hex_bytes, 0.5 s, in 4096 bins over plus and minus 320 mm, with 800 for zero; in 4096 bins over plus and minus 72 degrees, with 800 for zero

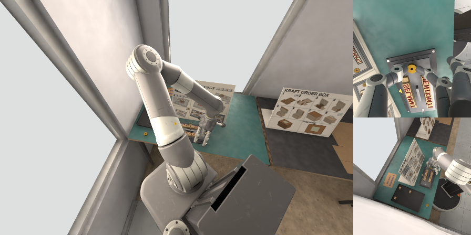R 193 777 442, 0 100 0, -45 0 -89, 18, tips 0 -23 175, 30 95 176, 0 19 177, -30 94 176. Base. Head -42 54. Camera 828, 0 81 59, 100 0 0

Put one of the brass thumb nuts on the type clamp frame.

8008017E08087FE806F6E8007A581D800800800800889834800800800800800800800800
